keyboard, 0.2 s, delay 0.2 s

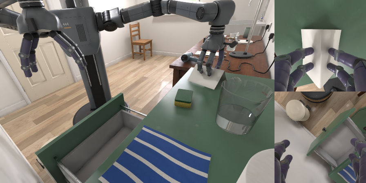R -296 153 458, 0 100 0, 99 0 16, 151, tips 22 -87 176, 22 87 176, -22 87 176, -22 -87 176. L 349 299 664, 0 100 0, -81 0 -59, 35, tips 22 28 176, 22 -25 176, -22 -26 176, -22 28 176. Camera 1160, -4 52 86, 100 8 0

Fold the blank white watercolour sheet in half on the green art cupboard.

L> r3 x13 thumb 0 -2 0 index 0 2 0 middle 0 2 0 ring 0 -1 0
